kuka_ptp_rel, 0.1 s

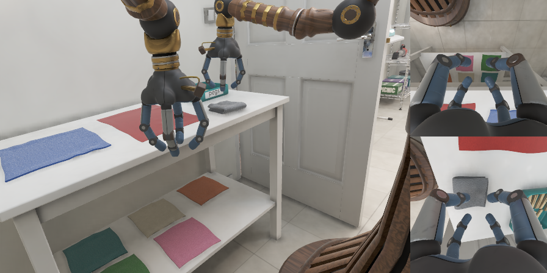R joints -55 17 42 95 -13 -99 57, 636 -48 906, 15 -1 -99, 67 -74 10, 61, tips 0 -40 179, 40 0 178, 0 40 179, -40 0 178. L joints 83 72 -138 120 46 -63 11, 388 376 859, 0 0 -100, -70 71 0, 54, tips 0 37 179, 37 0 179, 0 -37 179, -37 0 179. Torso joints 547. Camera -125 718 1107, 71 -60 -36, -67 -74 -9

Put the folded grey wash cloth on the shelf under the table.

R: PTP_REL {A1 -0.01, A2 -0.09, A3 -0.22, A4 0.37, A5 -0.12, A6 -0.45, A7 -0.41}
R: GRIP(61.7)
L: PTP_REL {A1 -0.04, A2 -0.01, A3 0.03, A4 -0.07, A5 0.07, A6 0.02, A7 -0.05}
L: GRIP(54.3)
